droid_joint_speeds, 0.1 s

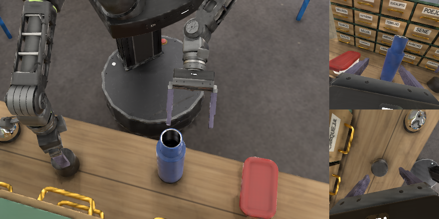R joints 28 33 -8 60 -12 77 -114, 512 -557 111, 0 1 -100, -99 15 0, 100. L joints -6 54 37 99 26 -35 -66, 653 -220 171, 78 -55 -30, -58 -82 0, 102. Torso joints 535. Camera 984 -481 1024, -41 23 -88, 49 87 -1

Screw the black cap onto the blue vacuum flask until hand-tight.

[0.03, 0.14, 0.01, -0.16, 0.02, 0.02, -0.02, 0.09, -0.01, 0.05, 0.01, -0.06, -0.07, 0.13, -0.01, 0.07, 0.000]
